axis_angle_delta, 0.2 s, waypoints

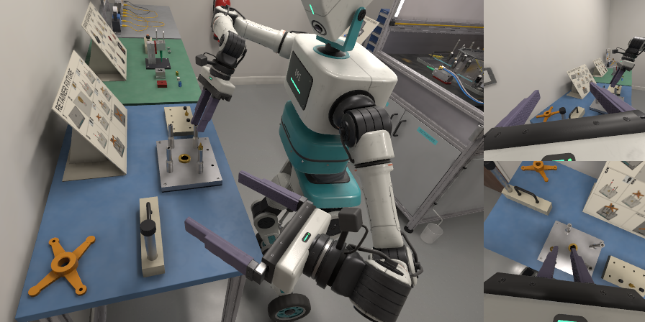R 426 -18 195, 35 16 -92, 41 -91 0, 32. L 396 435 343, 73 -68 -7, -68 -73 2, 128. Base. Camera 446 761 709, -17 -75 -64, -99 13 11

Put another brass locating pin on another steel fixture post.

right position: 0.7 -5.3 -0.9; rotation: -0.08 -0.01 -1.00 7.0
left position: 0.0 0.0 0.0; rotation: 0.08 -0.03 1.00 0.2
base: 0.0 0.0 0.0
